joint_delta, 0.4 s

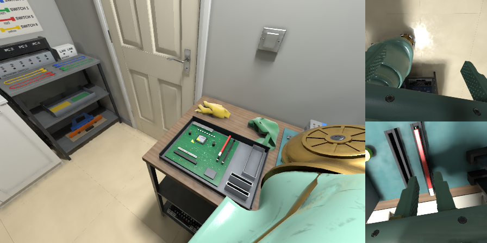R joints 62 137 -125 85 -56 48 -19, -114 -681 100, 0 0 -100, -97 -24 0, 23. L joints 53 127 -63 127 127 -80 -64, 221 519 218, 1 0 -100, 100 0 1, 110. Torso joints 345. Base. Head -43 43. Camera 124 -57 567, 53 -50 -68, -68 -73 0

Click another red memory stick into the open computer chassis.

R523481475486502483507500 L500500500501500500501500 B500500500
